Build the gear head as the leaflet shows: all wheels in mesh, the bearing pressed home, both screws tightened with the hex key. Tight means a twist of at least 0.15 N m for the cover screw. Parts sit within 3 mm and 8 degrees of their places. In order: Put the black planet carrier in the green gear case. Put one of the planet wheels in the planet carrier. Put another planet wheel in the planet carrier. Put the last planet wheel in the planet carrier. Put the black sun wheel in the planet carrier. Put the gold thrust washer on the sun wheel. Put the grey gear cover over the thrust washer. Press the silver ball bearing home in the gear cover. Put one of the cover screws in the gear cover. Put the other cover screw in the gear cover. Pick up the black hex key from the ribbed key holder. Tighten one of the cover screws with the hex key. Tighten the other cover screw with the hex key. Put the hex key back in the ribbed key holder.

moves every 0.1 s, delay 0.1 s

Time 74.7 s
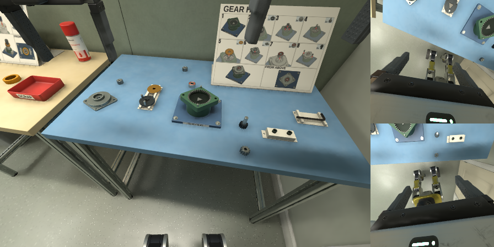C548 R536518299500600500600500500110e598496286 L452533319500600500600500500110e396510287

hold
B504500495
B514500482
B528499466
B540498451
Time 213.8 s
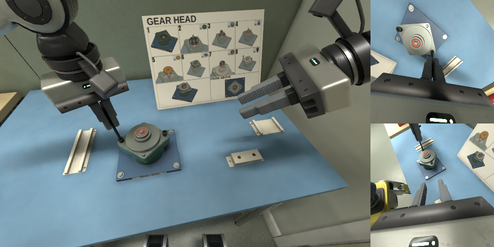C548 R527548305424564511515501599030e626512254 L460563305500600500437501422006e392510282

L500500499499447500500e501494499
L500500499499447500500e501494499
L500500500500447500500e501493498
L500500500500447500500e501493498
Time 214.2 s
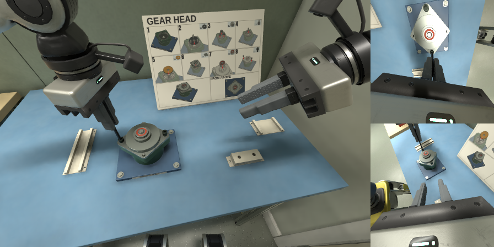C548 R527548305424564511515501599030e626512254 L460564305500600500514500401006e392507281

L501500499500448500500e501493498
L501500499500448500500e502493498
L501500500500447500500e501493498
L500499500500447500500e501493498
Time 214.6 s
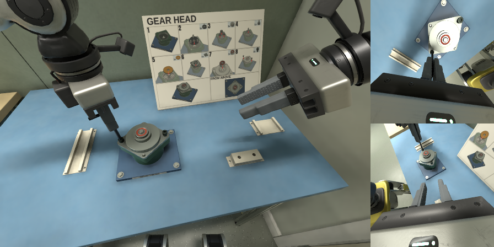C548 R527548305424564511515501599030e626512254 L460564304500600500575500433006e393504280

L500499499500447500500e501493497
L501500499500447500500e502493497
L501500500500447500500e503492498
L501499501500447500500e502491498
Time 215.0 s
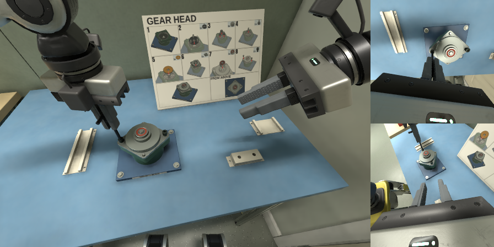C548 R527548305424564511515501599030e626512254 L461563304500600500600500509006e394501279

L500500501500447500500e502492497
L500500500500447500500e502492496
L500500500500447500500e502491496
L500500501500448500500e502491497
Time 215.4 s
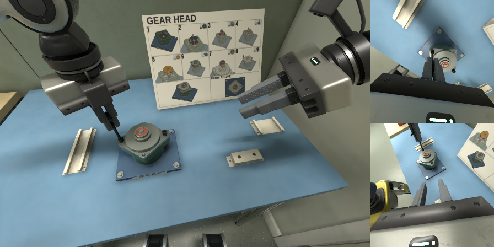C548 R527548305424564511515501599030e626512254 L461563305500600500562500579006e395497278

L500501502500451500500e502492497
L500502501500470500500
L501503500500490500500
L500504499
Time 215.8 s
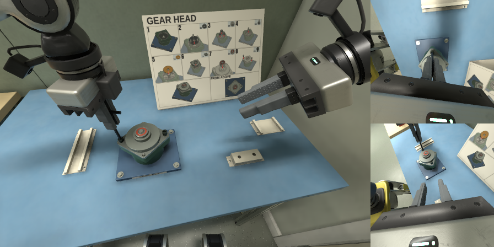C548 R527548305424564511515501599030e626512254 L461564305500600500509500600006e396495278

L500504499
hold
L500501500500500500500
hold
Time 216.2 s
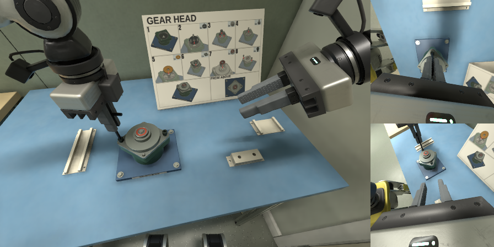C548 R527548305424564511515501599030e626512254 L461565305500600500509500600006e396495278

hold
L500500500500523500500
L500501499500546500500
L500500499500552500500e496508503
L500500499499553500500e497507502
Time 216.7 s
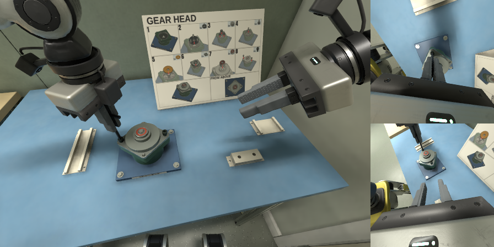C548 R527548305424564511515501599030e626512254 L461565305500600501559500580006e395498279

L500500499499553500500e497508502
L499500499499553500500e497509502
L499500499499553500500e497508502
L499500499500553500500e498508502
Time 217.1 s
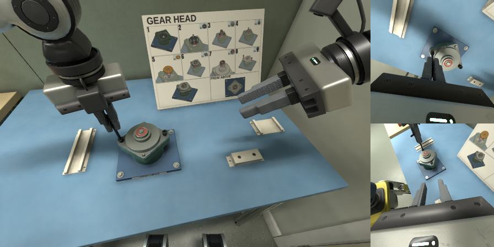C548 R527548305424564511515501599030e626512254 L461565304500600500598500522006e393502279

L499500499500553500500e498507502
L500500500499553500500e499507503
L499500500499553501500e499507503
L499500499500553500500e499507502
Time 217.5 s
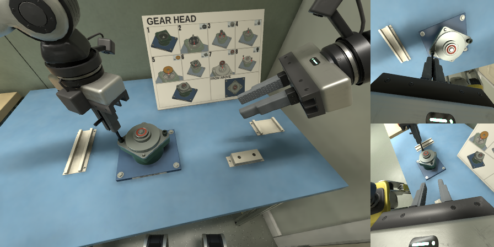C548 R527548305424564511515501599030e626512254 L460565305500600500583500444006e393505281

L499500499500554500500e498507502
L499500500499554501500e500507503
L499500500499553501500e500506502
L499500500500553501500e500506502
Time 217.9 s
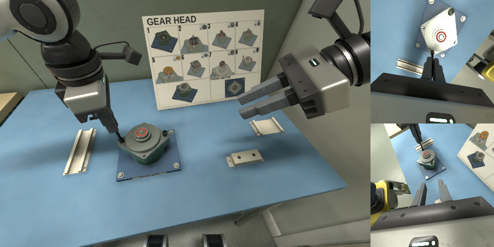C548 R527548305424564511515501599030e626512254 L460565305500600500515500401006e392508281

L500500500500553500500e500505502
L500500500500553500500e500505503
L500500500500553501500e501505503
L501500500500553501500e501505503
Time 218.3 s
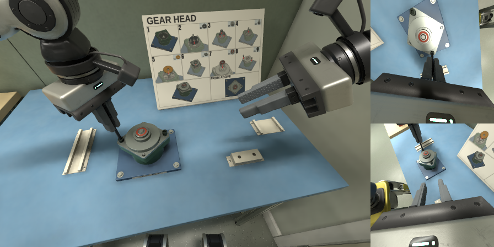C548 R527549305424564511515501599030e626512254 L460566305500600500431501428006e392511282

L501500500500553500500e501506503
L500500500499554500500e500506502
L501500500500554500500e500506502
L501500500500553500500e500505502
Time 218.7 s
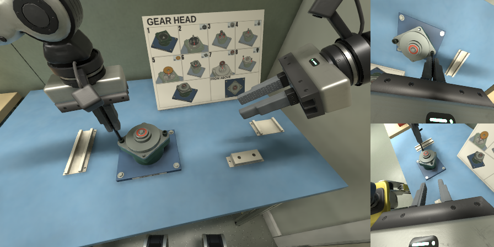C548 R527548305424564511515501599030e626512254 L460565306500600500400500492006e392513283

L501500500500553500500e500504502
L501500500500549500500e500505501
L501499500500530500500
L500499500500510499500
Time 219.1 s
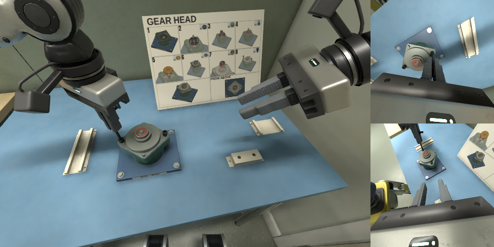C548 R527548305424564511515501599030e626512254 L461565306499600500422500563006e392515284

L500499500500502499500
hold
hold
L501496501500498500500
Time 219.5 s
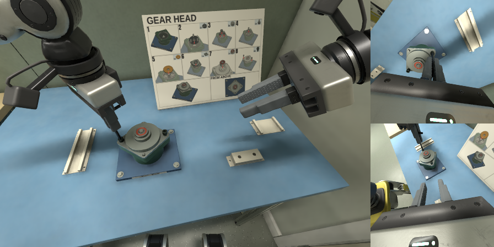C548 R527548305424564511515501599030e626512254 L461565306500600500424500565006e392515284

L501493501500492500500
L500494501500474500500
L499499500500457500500
L499501499500449500500e499493498
